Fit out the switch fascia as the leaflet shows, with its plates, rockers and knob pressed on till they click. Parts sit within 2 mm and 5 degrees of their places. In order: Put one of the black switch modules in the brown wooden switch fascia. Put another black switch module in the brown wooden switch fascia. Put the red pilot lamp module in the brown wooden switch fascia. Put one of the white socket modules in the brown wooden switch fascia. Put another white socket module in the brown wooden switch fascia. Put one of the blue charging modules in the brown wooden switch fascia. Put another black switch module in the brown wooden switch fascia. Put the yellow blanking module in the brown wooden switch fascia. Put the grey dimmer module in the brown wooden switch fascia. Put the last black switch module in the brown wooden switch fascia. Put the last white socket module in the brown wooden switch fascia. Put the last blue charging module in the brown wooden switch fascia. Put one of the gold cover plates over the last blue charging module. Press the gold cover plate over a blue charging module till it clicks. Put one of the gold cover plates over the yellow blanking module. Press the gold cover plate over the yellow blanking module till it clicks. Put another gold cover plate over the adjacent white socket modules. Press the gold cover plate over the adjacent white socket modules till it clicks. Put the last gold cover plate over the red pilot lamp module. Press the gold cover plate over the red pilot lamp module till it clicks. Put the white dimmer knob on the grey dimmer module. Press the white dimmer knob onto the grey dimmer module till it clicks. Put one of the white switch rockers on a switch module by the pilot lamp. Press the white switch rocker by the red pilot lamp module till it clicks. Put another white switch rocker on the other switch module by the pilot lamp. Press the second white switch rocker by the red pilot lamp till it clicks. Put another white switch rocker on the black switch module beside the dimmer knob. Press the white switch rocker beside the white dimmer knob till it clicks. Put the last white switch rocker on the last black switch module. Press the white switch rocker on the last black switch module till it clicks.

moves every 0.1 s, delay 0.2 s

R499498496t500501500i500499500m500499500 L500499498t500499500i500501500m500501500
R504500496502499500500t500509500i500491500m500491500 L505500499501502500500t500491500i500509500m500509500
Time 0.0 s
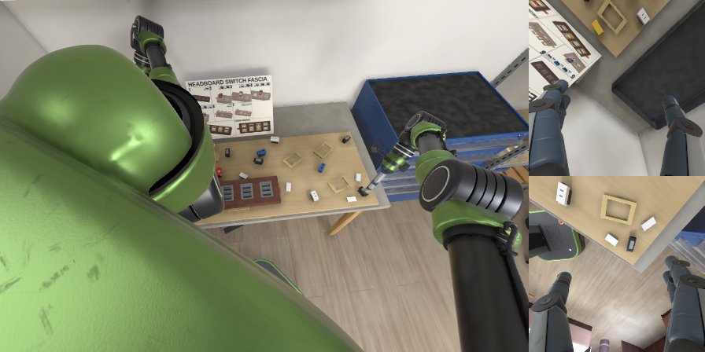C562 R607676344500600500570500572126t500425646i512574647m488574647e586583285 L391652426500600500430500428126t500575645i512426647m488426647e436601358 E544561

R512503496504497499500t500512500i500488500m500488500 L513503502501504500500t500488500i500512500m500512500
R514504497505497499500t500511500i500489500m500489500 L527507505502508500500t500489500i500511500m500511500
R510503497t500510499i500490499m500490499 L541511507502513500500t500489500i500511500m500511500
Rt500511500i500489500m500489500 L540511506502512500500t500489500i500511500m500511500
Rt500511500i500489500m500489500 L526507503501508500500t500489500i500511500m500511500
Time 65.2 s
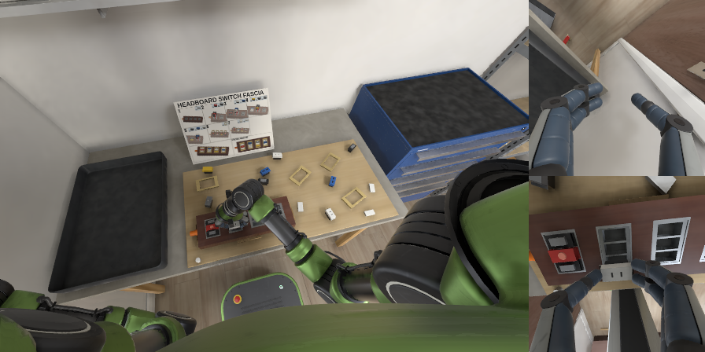C559 R470695314500600500597500523040t500471646i512528647m488528646e548656259 L353657231476597496455485412040t500529646i512472647m488472647e443656232 E486559

hold
Rt500502500
Ri500498500m500499500
hold
Rt500501499
R501501500501499500500i500499499
R501503500502499500500
R501506500
R501508499502500501500t500504500i500497500m500498500
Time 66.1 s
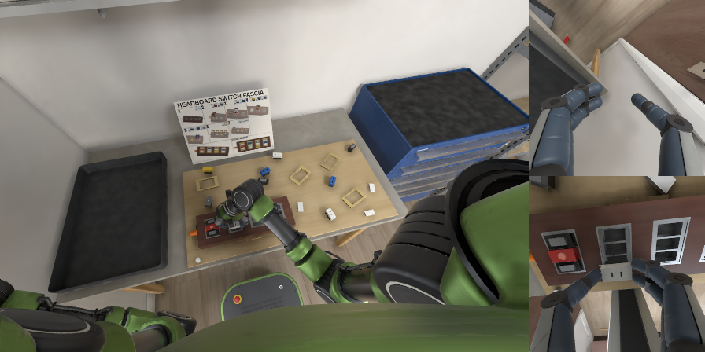C559 R470695314500600500597500523041t500470646i512528647m488529647e548656260 L353657231476597496455485412040t500529646i512472647m488472647e443656232 E486559

R501509499t500507499i500495499m500495499
R501509499i500494499
R501509499t500505499i500495499m500496499
R501509499t500503499i500496499m500497499
R501509499i500497500m500498500
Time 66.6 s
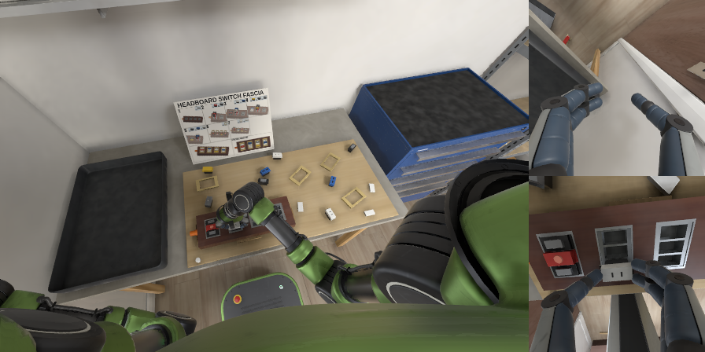C559 R470698315500600502597500523039t500472645i512528647m488528647e549656259 L353657231476597496455485412040t500529646i512472647m488472647e443656232 E486559

R502511499t500502500i500498500
R502512499
Rt500504499i500496500m500497499
Rt500506499i500495501m500496500
Ri500495501
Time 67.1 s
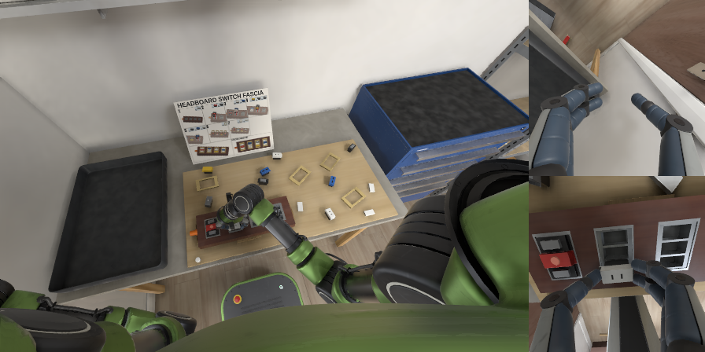C559 R470700315499600503597500523040t500471645i512528645m488528646e549656259 L353657231476597496455486412040t500529646i512472647m488472647e443656233 E486559

Rm500496500
hold
R501509500
R501504500
R501498500
R501492500
R501488500t500507499m500495499
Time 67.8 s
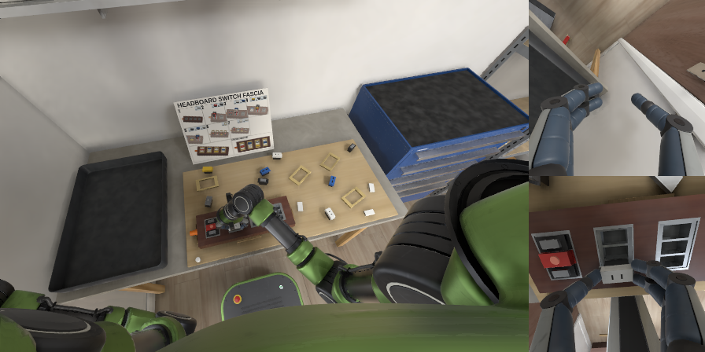C559 R470699315500600503597499523039t500471645i512528645m488528647e549656259 L353657231476597496455486412040t500529646i512472647m488472647e443656233 E486559

R501488500t500506499i500495499
R502492499t500504499i500496499m500496499
Rt500503499m500497499
Rt500502499i500497499m500498499
Rt500502500m500499500
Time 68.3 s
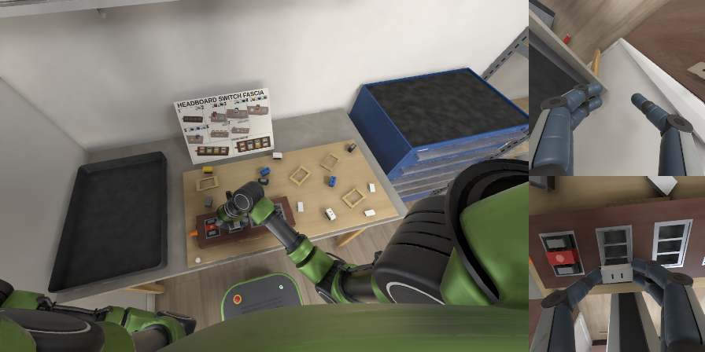C559 R470696315500600502597500523039t500471645i512528647m488528647e549656259 L353657231476597496455485412040t500529646i512472647m488472647e443656232 E486559

Ri500498500
Rt500505499i500496499m500497499
Rm500497499
Rt500503499i500497499
Rm500498500
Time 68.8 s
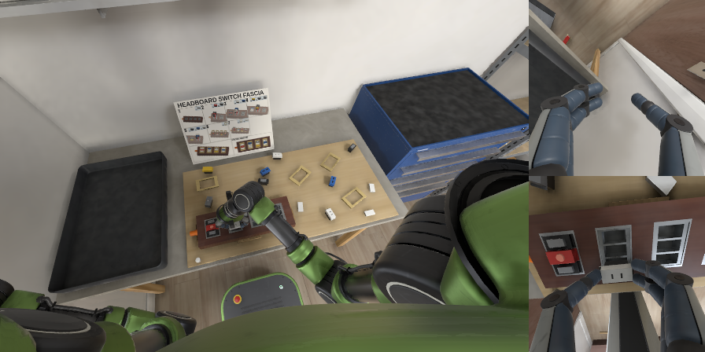C559 R470696315499600502597500523040t500471645i512528646m488528646e549656259 L353657231476597496455485412040t500529646i512472647m488472647e443656232 E486559

hold
R501500499500500499500t500505499i500496499
R500502500499500498500m500497499
R500504500498500498500
R500506500
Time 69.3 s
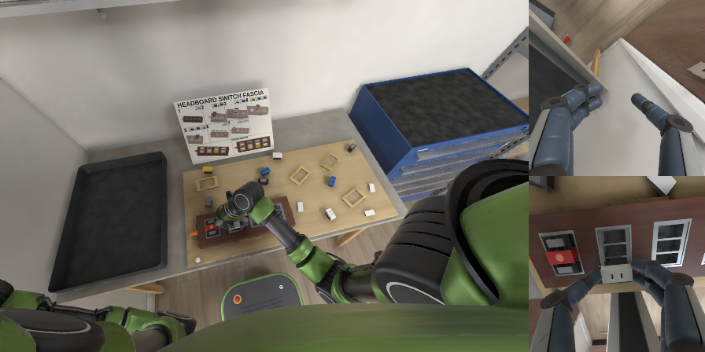C559 R470696315500600502597499523040t500471645i512528646m488528647e549656259 L353657231476597496455485412040t500529646i512472647m488472647e443656232 E486559

R501507500498500499500m500497500
R501507500
R501507499
R501507499
R501507499t500504500m500498500
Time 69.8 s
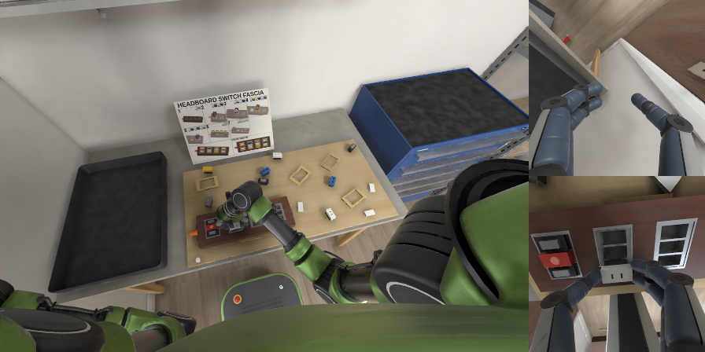C559 R470699315502600500597498523040t500471645i512528646m488528647e548656260 L353657231476597496455485412040t500529646i512472647m488472647e443656232 E486559

R501507499t500503500
R501506499i500497500
R501504499t500502500i500498500m500499500
hold
hold
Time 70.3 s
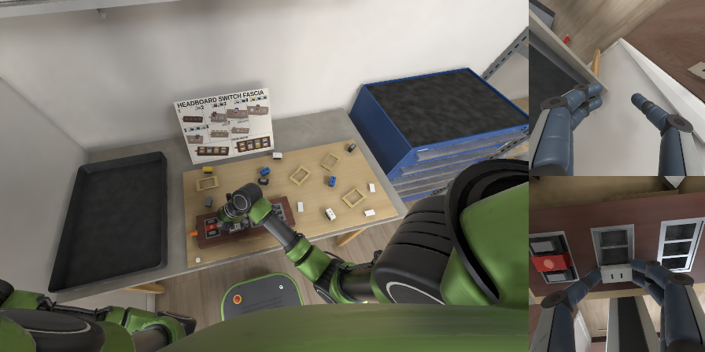C559 R470702315502600499597498523040t500471646i512528646m488528647e548656260 L353657231476597496455485412040t500529646i512472647m488472647e443656232 E486559

Ri500498500
Rt500502499
Rt500501500i500499500
Rm500499500
Rt500499500i500501500m500501500
Rt500498500i500502500m500502500
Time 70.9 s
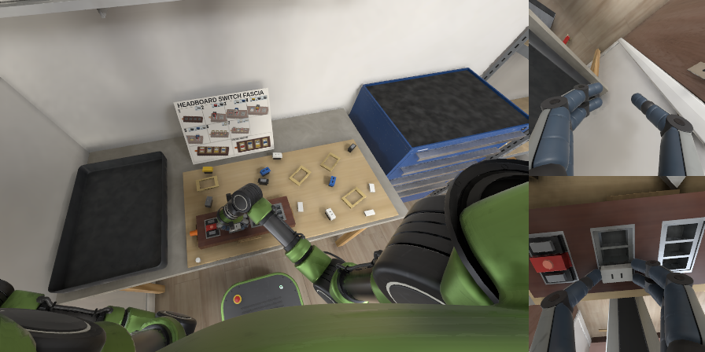C559 R470702315502600500597498523041t500471646i512528647m488528647e548656260 L353657231476597496455485412040t500529646i512472647m488472647e443656232 E486559

Rt500497500i500504500m500504500
Rt500496500i500505500m500505500
Rt500491500i500509500m500510500
Rm500508500
hold
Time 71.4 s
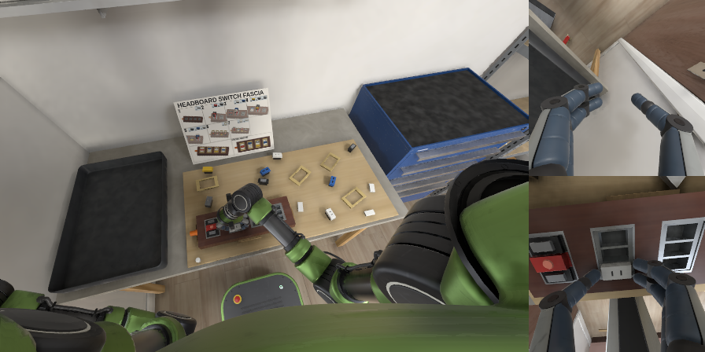C559 R470702315502600500597498523047t500468646i512531647m488532647e548656260 L353657231476597496455485412040t500529646i512472647m488472647e443656232 E486559

hold
hold
R501492500
R502483502
R507477512
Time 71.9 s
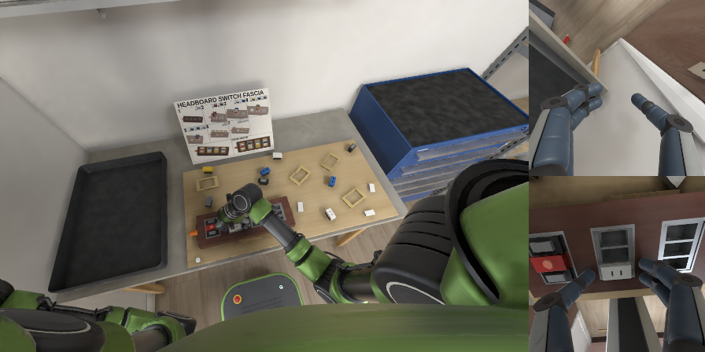C559 R470702315502600499597498523062t500460646i512538647m488539647e548656260 L353657231476597496455485412040t500529646i512472647m488472647e443656232 E486559

R513477525500501500500
R522484542500503500500
R529490558500504500500
R534496568500506500500
R537498573501506500500
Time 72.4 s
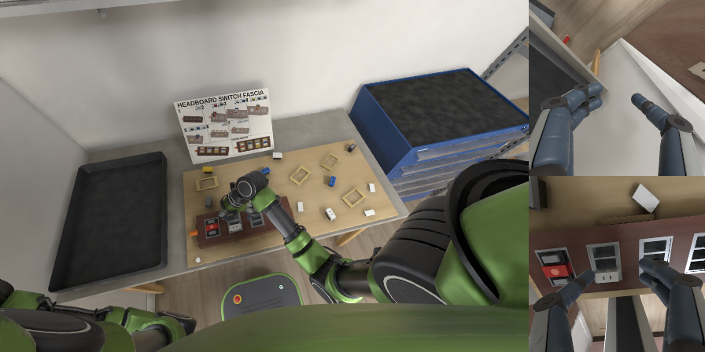C559 R475694325502600500598498521062t500460646i512538647m488539647e546656263 L353657231476597496455486412040t500529646i512472647m488472647e443656232 E486559

R538499575501507500500
R539499575501507500500
R539499575501508500500
R538499575501508500500
R538499575501508500500
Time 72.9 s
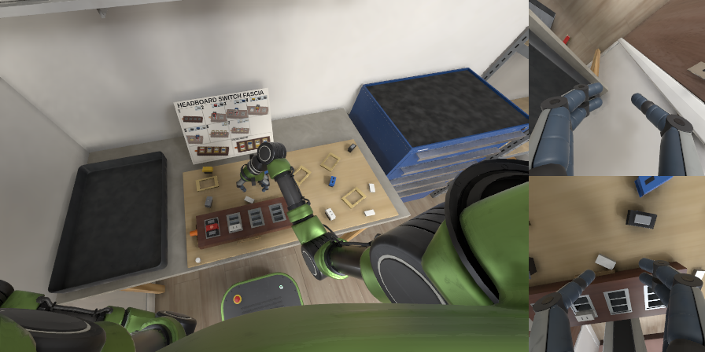C559 R490694356501600499599499512062t500460646i512538647m488539647e541653278 L353657230476597496455486412040t500529646i512472647m488472647e443656232 E486559

R538499576501507500500
R538499575501507500500
R537499573501506500500
R533503564501506500500
R528508553
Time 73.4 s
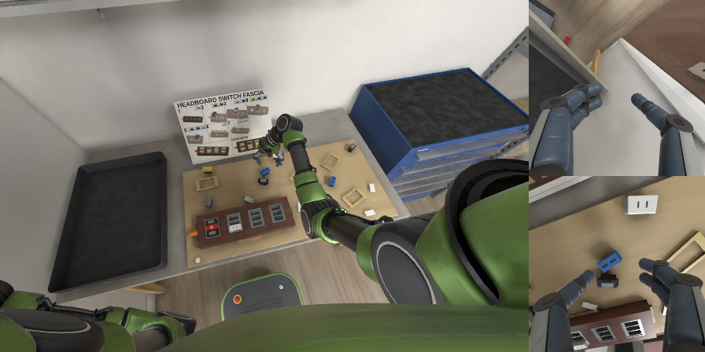C559 R506694388500600499600500501062t500460646i512538647m488539647e540644301 L353657230476597496455486412040t500529646i512472647m488472647e443656232 E486559

R519515536501503500500
R510519520
R504516507
R501509501501501500500
hold
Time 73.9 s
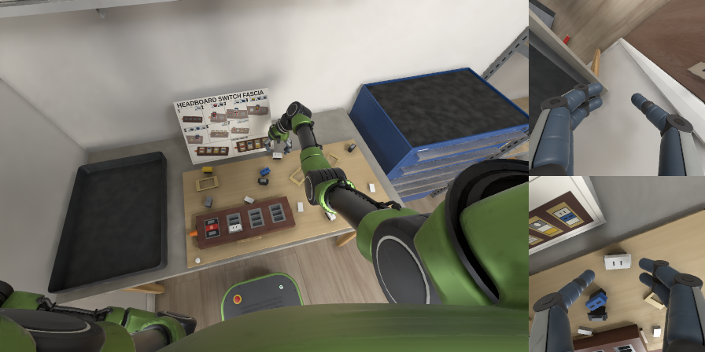C559 R515700406500600499600500496062t500460646i512538647m488539647e542632320 L353657230476597496455485412040t500529646i512472647m488472647e443656231 E486559

hold
hold
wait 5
R501504499
R501508499501500501500
R501510499
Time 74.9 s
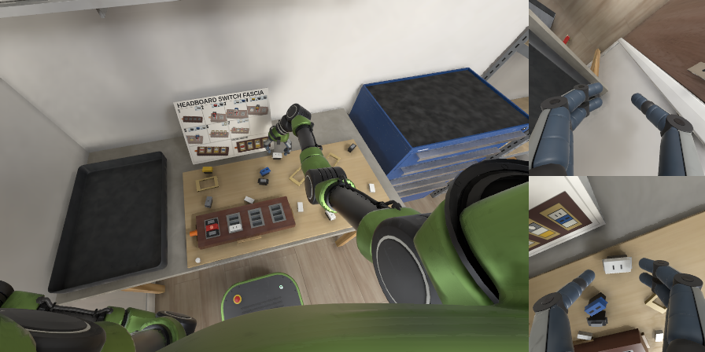C559 R515701406500600500600500495062t500460646i512538647m488539647e543631321 L353657230476597496455485412040t500529646i512472647m488472647e443656231 E486559

R501510499
R501510499
R501509499
R501506499
hold
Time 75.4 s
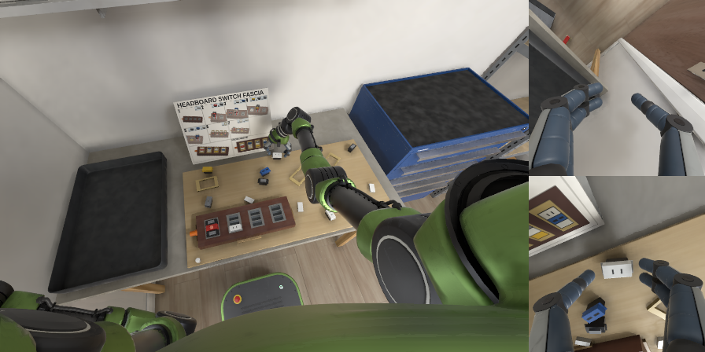C559 R515705406500600500600500496062t500460646i512538647m488539647e543631321 L353657230476597496455485412040t500529646i512472647m488472647e443656231 E486559

hold
hold
Rt500504500i500496500m500496500
Rt500511500i500489500m500489500
Rt500508498i500494499m500494499
Rt500502500i500498500
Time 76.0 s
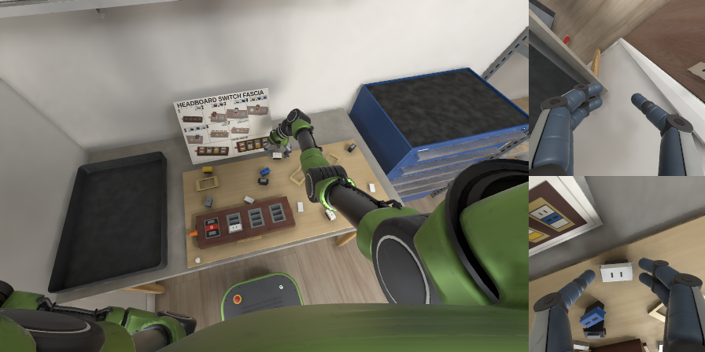C559 R516707406500600501600500495059t500462646i512537647m488538647e543630321 L353657230476597496455485412040t500529646i512472647m488472647e443656231 E486559

Rt500503499i500498499m500497499
Rt500514497i500489498m500488498
Rt500503500i500497500m500497500
Rt500506499i500495500m500495500
R500498499t500510498i500492499m500492499
R500492499t500510497m500493498
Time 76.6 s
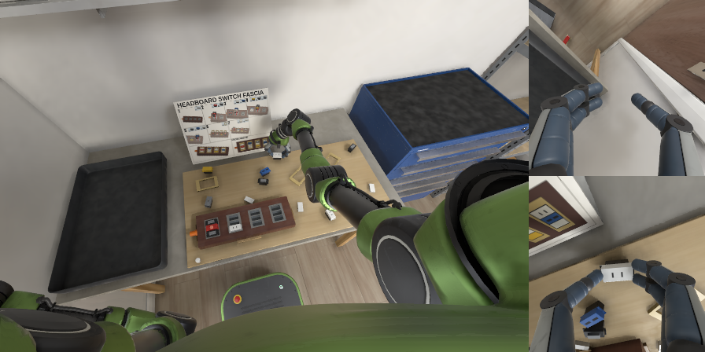C559 R516707406500600501600500495039t500472645i512529646m488529646e543630321 L353657230476597496455485412040t500529646i512472647m488472647e443656231 E486559

R500483498500499500500t500510498m500492498
R499470496t500507499i500494499m500494499
R497460493500498500500t500505499i500495499m500495499
R492460483500498500500t500505499m500496499
R486466471500497500500t500504499i500496499
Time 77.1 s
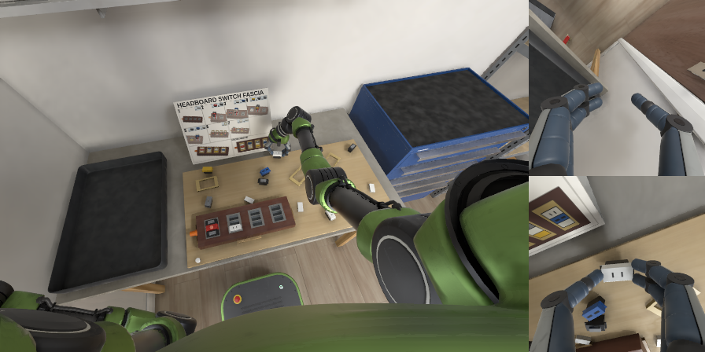C559 R515702406500600501600500496039t500473645i512528646m488528646e543632320 L353657230476597496455485412040t500529646i512472647m488472647e443656231 E486559

R478478455499496500500t500503500i500497500m500497500
R471488443499495500500
R466496435499494500500
R464499431500494500500
R463500429499493500500t500502499i500498499m500498499
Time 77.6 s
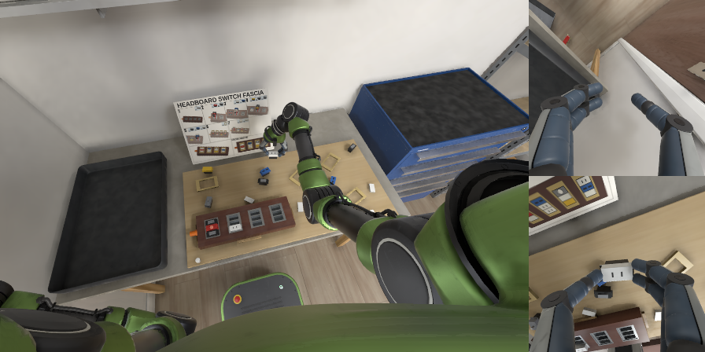C559 R508690393500600501600500501040t500472645i512529647m488529647e541641308 L353657230476597496455485412040t500529646i512472647m488472647e443656231 E486559

R463500429499493500500
R464500429499493500500t500501500m500499500
R464500429499493500500t500502500
R464500429500493500500t500505499i500496499m500496499
R464500429500493500500t500506498m500496499
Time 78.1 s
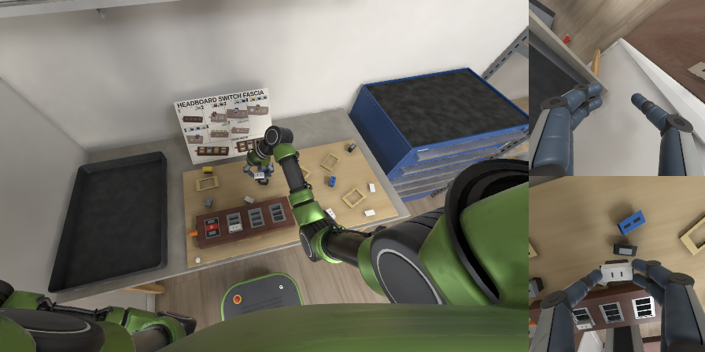C559 R492690364500600501599500511040t500471645i512528646m488529646e539651286 L353657230476597496455485412040t500529646i512472647m488472647e443656232 E486559

R464500430499494501500t500505499
R466500432499495501500i500497500m500497500
R469502440499496501500t500504500
R475506450499497500500
R483511465499498500500t500503499m500497499
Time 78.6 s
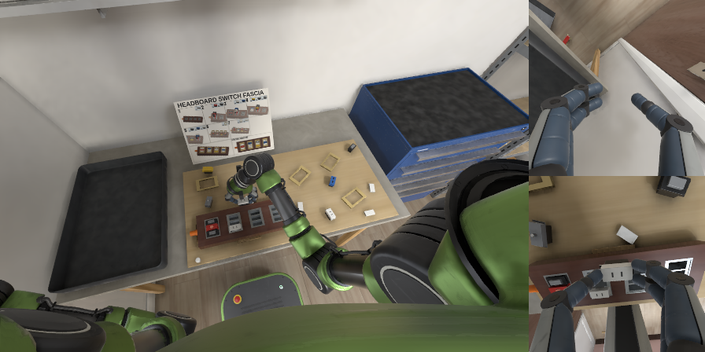C559 R477690335500600501598500520040t500472645i512528646m488528646e542655269 L353657230476597496455485412040t500529646i512472647m488472647e443656232 E486559

R490514479t500502499i500497499m500498499
R496512490500499501500i500498499
Rt500501500m500499500
Rt500504500i500498500m500498500
Rt500506499i500496499m500496499
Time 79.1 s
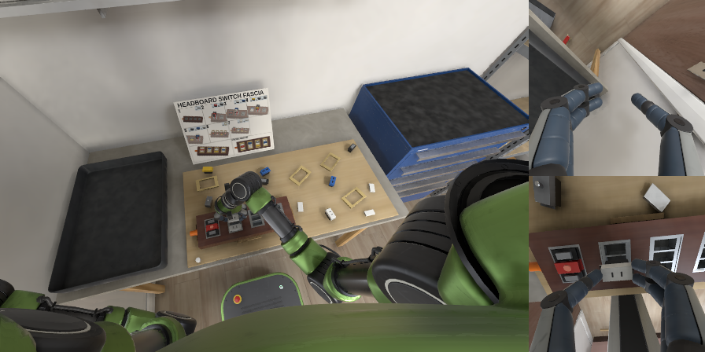C559 R469694320501600500597499523040t500471645i512528646m488528646e545655263 L353657231476597496455485412040t500529646i512472647m488472647e443656232 E486559

Ri500495499m500495499
Rt500504499i500496499m500496499
Rt500503500i500497500m500497500
Rt500502500i500498500m500498500
hold
Rt500502500
Ri500498500m500499500
R501500499t500501500
R501503499t500501499i500499500
R501506498
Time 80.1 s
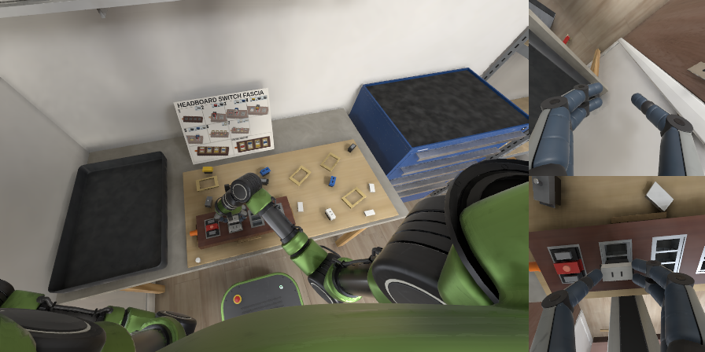C559 R469695320500600500597500523040t500471646i512529647m488529647e545655263 L353657231476597496455485412040t500529646i512472647m488472647e443656232 E486559

R501508498
R501509499
R501509499t500503499i500498499m500498499
R502509499t500504499i500497499m500497499
R501509499t500505499
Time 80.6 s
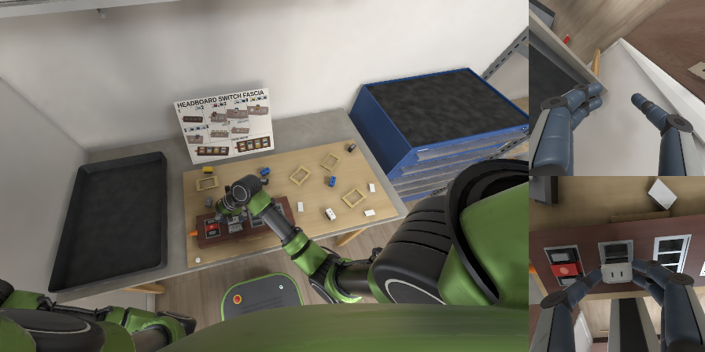C559 R469697320500600500597500523041t500471645i512529647m488529647e545655263 L353657231476597496455485412040t500529646i512472647m488472647e443656232 E486559

R501508499t500505499i500496499m500496499
R501508499t500506499i500495499
R501507499t500505499
hold
hold
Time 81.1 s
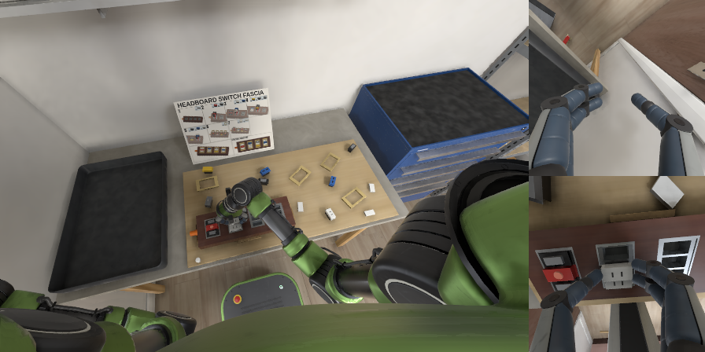C559 R469701320500600500597500523039t500472645i512528646m488528646e546656262 L353657231476597496455485412040t500529646i512472647m488472647e443656232 E486559

hold
Rt500503500i500497500m500497500
Rt500501500i500499500m500499500
Rt500499500i500501500m500501500
Rt500498500i500502500m500502500
Rt500497500i500503500m500503500
Rt500496500i500504500m500504500
Rt500491500i500508500m500509500
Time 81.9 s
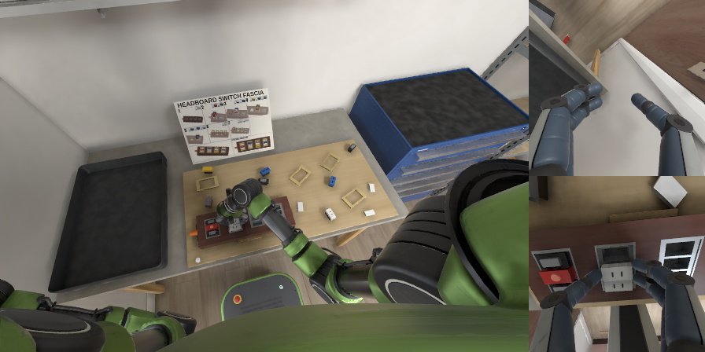C559 R469702320500600500597500523042t500470645i512530647m488530647e546656262 L353657231476597496455485412040t500529646i512472647m488472647e443656232 E486559

Rt500492500
Rt500494500i500506500
Ri500503500
R501499499
R502492500
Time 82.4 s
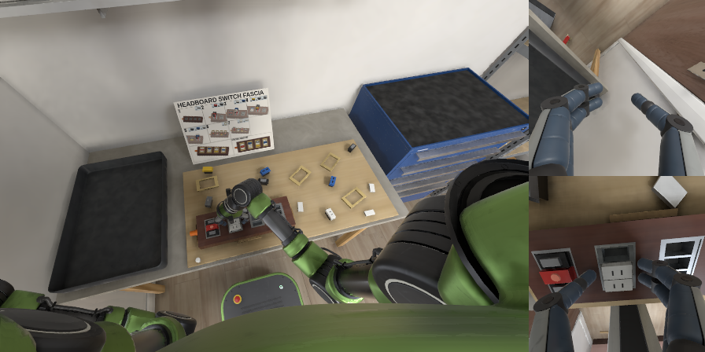C559 R469702320500600500597500523059t500461645i512537647m488538647e546656262 L353657231476597496455485412040t500529646i512472647m488472647e443656232 E486559

R503483502
R507477512500498501500
R513477524500497500500
R521483542500495500500
R529490556500493500500
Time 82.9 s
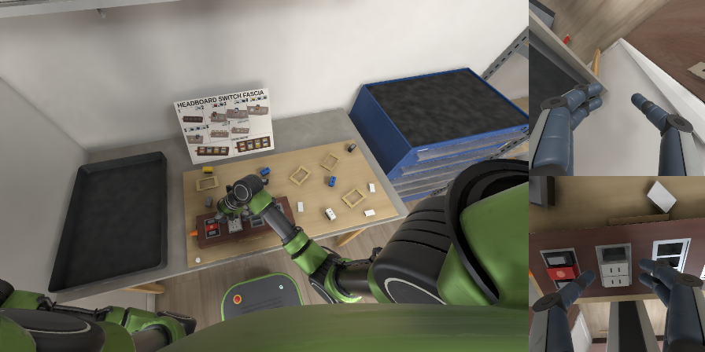C559 R470697322499600500597501524061t500460645i512539647m488539647e545656263 L353657231476597496455485412040t500529646i512472647m488472647e443656232 E486559

R534496567500491500500
R537498572500490500500
R538499574500489499500
R538499573500489499500
R537499572500490499500
